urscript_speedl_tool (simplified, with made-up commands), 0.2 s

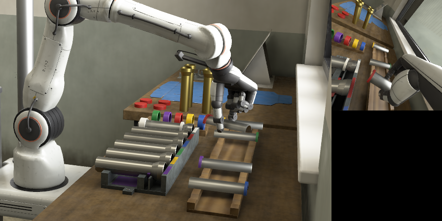R 197 399 1577, 2 100 4, 61 -4 79, 21, tips 21 36 176, 22 94 178, 9 64 89, -14 61 80, -32 59 72. Camera 495, 1 23 97, 100 -5 0

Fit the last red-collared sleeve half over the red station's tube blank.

speedl(in_tool([0.036, -0.017, -0.024, 0.00, -0.04, 0.63]), a=5)
rq_move(243)
set_thumb([0.000, 0.000, 0.000])
set_index([0.000, 0.000, 0.000])
set_middle([0.000, 0.000, 0.000])
set_ring([0.000, 0.000, 0.000])
set_little([0.000, 0.000, 0.000])
